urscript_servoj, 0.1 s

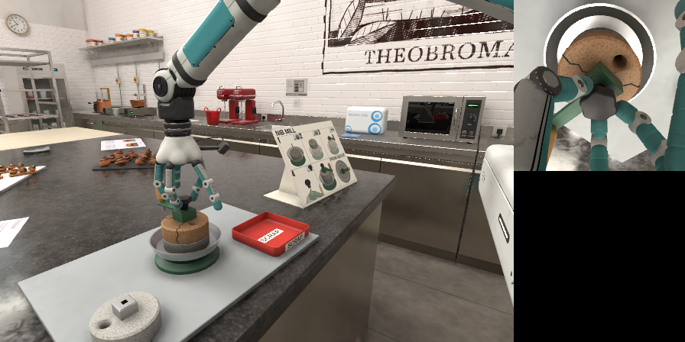R joints 0 52 74 0 54 -73, 718 -2 165, 1 -1 -100, 29 96 -1, 31, tips 0 -24 146, 96 -31 141, 14 19 146, -14 19 147, -96 -31 142. Torso joints 867. Camera 229 457 411, 51 -82 -27, -85 -53 -1
servoj([0.0019, 0.9065, 1.2848, -0.0087, 0.9424, -1.2689])
rq_move(204)
set_thumb([0.000, -0.024, 0.146])
set_index([0.096, -0.031, 0.141])
set_middle([0.014, 0.019, 0.146])
set_ring([-0.014, 0.019, 0.147])
set_little([-0.096, -0.031, 0.142])
set_torso([0.867])

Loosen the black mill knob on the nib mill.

servoj([0.0019, 0.9056, 1.2855, -0.0088, 0.9431, -1.2693])
set_thumb([0.000, -0.025, 0.146])
set_index([0.096, -0.031, 0.142])
set_middle([0.014, 0.020, 0.146])
set_ring([-0.014, 0.020, 0.147])
set_little([-0.097, -0.031, 0.142])
